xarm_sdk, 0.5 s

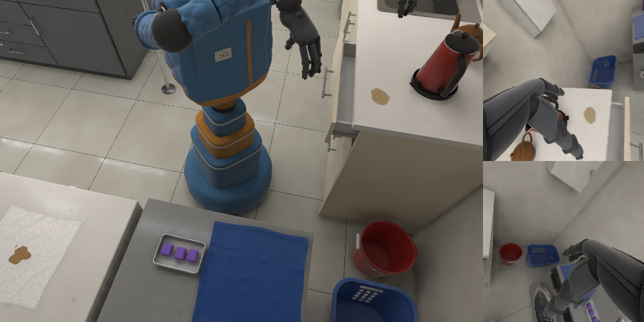R 431 34 1297, 0 0 -100, 100 0 0, 96, tips 17 -13 122, 29 106 124, 6 107 125, -18 107 121. L 354 477 1268, -4 3 -100, -100 -2 3, 96, tips 17 13 122, 29 -106 123, 6 -107 125, -18 -107 121. Camera 939 -480 1888, -45 28 -85, 54 84 -1
right.set_servo_cartesian([430.7, 33.7, 1297.1, -179.8, -0.1, 90.1])
right.set_gripper_position(850)
right.move_thumb(16.8, -12.7, 121.9)
right.move_index(29.1, 105.9, 123.5)
right.move_middle(5.6, 107.0, 124.6)
right.move_ring(-18.0, 106.8, 121.1)
left.set_servo_cartesian([353.8, 476.8, 1267.5, 178.0, 1.8, -88.8])
left.set_gripper_position(850)
left.move_thumb(16.8, 12.6, 122.0)
left.move_index(29.1, -106.0, 123.5)
left.move_middle(5.6, -106.9, 124.6)
left.move_ring(-18.0, -107.0, 121.0)

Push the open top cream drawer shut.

right.set_servo_cartesian([430.9, 33.9, 1297.2, -179.8, 0.0, 90.1])
left.set_servo_cartesian([388.2, 462.1, 1190.8, 176.2, 5.6, -90.8])
